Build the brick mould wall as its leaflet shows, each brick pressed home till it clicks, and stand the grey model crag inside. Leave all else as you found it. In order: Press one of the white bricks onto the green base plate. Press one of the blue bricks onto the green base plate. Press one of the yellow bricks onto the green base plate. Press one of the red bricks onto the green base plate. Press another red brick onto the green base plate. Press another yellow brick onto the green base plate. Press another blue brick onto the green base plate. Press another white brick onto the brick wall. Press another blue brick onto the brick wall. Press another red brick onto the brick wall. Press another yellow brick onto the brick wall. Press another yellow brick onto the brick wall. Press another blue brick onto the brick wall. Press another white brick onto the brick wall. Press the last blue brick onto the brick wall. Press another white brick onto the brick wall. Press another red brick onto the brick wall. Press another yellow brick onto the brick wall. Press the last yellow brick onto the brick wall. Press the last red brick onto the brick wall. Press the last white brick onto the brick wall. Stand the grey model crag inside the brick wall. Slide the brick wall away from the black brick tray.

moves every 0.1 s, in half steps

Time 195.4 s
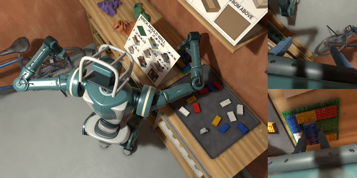C565 R594810462500600499446500584030e596779388 L380802442500600500405500530110e337773386

R462510590502504499500
R470518569
R481524543502502499500
R492520520
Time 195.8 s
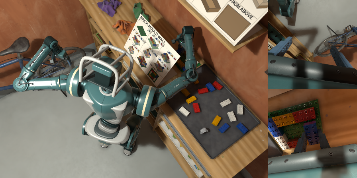C565 R589814475500600500448500585030e588779402 L380803442500600500405500530110e337773386

R497512508
hold
hold
hold
R499512498498500501500
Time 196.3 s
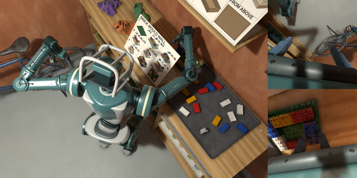C565 R588815475500600500448500585030e588780402 L380803442500600500405500530110e337773386

R499522498497500499500
R500522500
R500516500
hold
